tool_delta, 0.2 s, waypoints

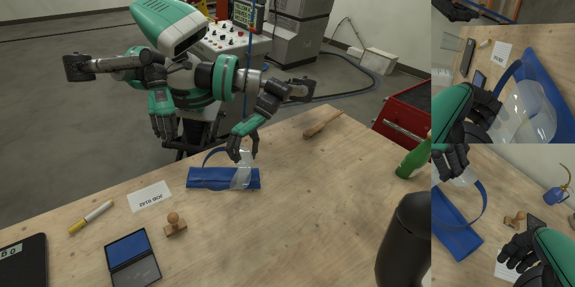R -147 470 596, -1 100 0, 29 0 -96, 46, tips 15 16 125, 21 77 125, 4 77 125, -12 78 122, -28 80 109. L 83 514 516, 7 89 -44, 99 -1 14, 38, tips 15 -20 124, 21 -75 125, 4 -72 125, -13 -76 122, -28 -70 109. Camera 624, -1 67 75, 100 1 0

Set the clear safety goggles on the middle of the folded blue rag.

R500500501t500500500i500500500r500500500l500500500 L528488514501501502485t500486497i500510498m500503499r500503499l500500500
